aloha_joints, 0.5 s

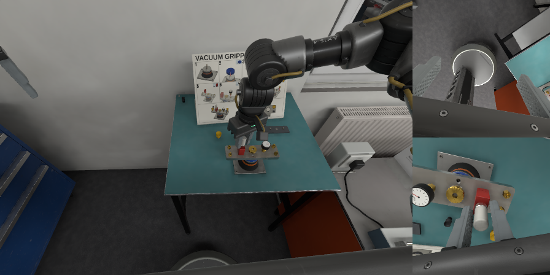R joints 104 22 -111 110 -71 7 154, 487 -162 136, 0 0 -100, -37 93 0, 26. L joints 161 41 -134 120 -77 47 -168, 391 340 421, 0 0 -100, 61 -79 0, 110. Torso joints 752. Base. Camera 126 -6 622, 63 -5 -78, -9 -100 0
[2.817, 0.719, -2.331, 2.093, -1.336, 0.822, -2.939, 1.00, 1.814, 0.389, -1.944, 1.917, -1.235, 0.118, 2.696, 0.23, 0.752, 0.000, 0.000, 0.000]

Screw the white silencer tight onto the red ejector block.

[2.818, 0.719, -2.331, 2.092, -1.337, 0.823, -2.940, 1.00, 1.872, 0.370, -2.030, 1.931, -1.151, 0.143, 1.680, 0.23, 0.752, 0.000, 0.000, 0.000]
